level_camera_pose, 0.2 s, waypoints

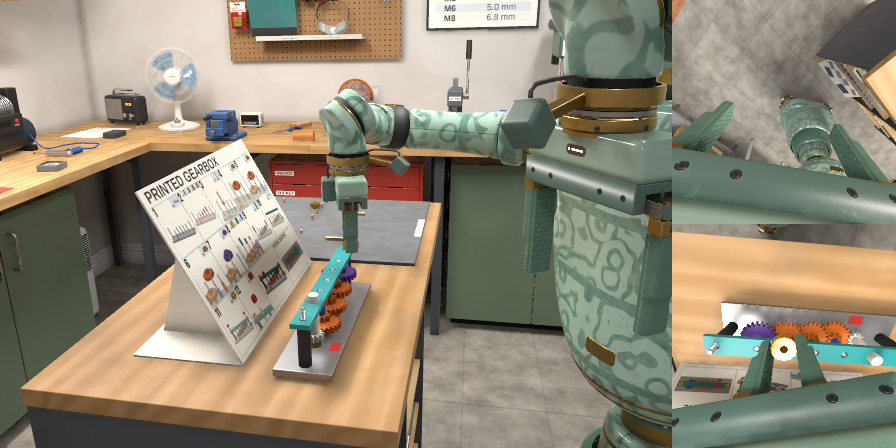R 15 351 968, 0 100 0, 9 0 -100, 26. L 190 195 431, 0 100 0, -34 0 94, 110. Base. Camera 490, -1 31 95, 100 3 0
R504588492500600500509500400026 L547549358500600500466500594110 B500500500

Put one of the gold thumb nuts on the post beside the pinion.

R499587479500600500525500403000
